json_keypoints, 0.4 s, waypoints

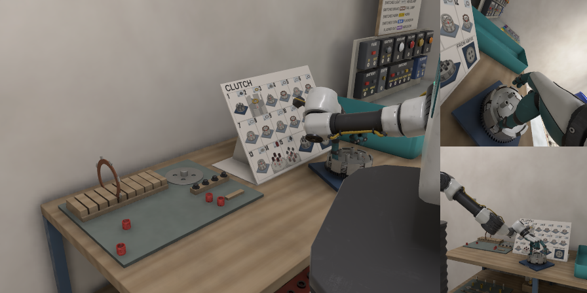R 238 -715 82, -12 -22 -97, -45 -86 25, 90, tips 15 -6 124, 24 99 125, 6 99 125, -10 40 66, -21 39 60. Base. Camera 84 389 512, 42 -83 -37, -89 -46 -1
{"arm": {"points": [251.7, -688.7, 197.7, 262.2, -668.4, 67.7, 212.9, -762.5, 95.4], "thumb": [15.1, -5.8, 124.5], "index": [23.6, 99.2, 125.4], "middle": [6.3, 98.8, 125.5], "ring": [-9.8, 39.8, 66.0], "little": [-21.0, 38.9, 59.9]}, "base": [0.0, 0.0, 0.000]}

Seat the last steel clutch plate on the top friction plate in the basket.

{"arm": {"points": [253.5, -687.2, 222.1, 263.9, -667.6, 91.6, 214.0, -762.7, 120.9], "thumb": [15.5, -6.5, 123.9], "index": [23.5, 98.9, 125.3], "middle": [6.3, 98.9, 125.5], "ring": [-9.8, 39.9, 65.9], "little": [-20.8, 38.8, 59.9]}, "base": [0.0, 0.1, 0.000]}
